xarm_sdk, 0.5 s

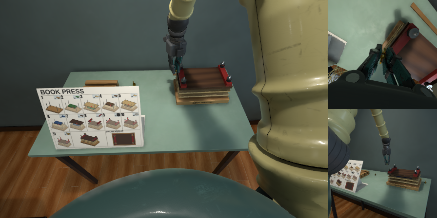R 753 -238 220, 1 0 -100, 11 -99 0, 14. Head -14 52. Camera 124 -19 723, 60 -15 -78, -25 -97 0
arm.set_servo_cartesian([753.2, -237.5, 219.7, 179.8, -0.3, 6.4])
arm.set_gripper_position(104)
head.move(-14.4, 51.7)

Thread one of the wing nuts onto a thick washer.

arm.set_servo_cartesian([713.9, -278.5, 222.3, 179.6, -0.1, 14.7])
arm.set_gripper_position(1)
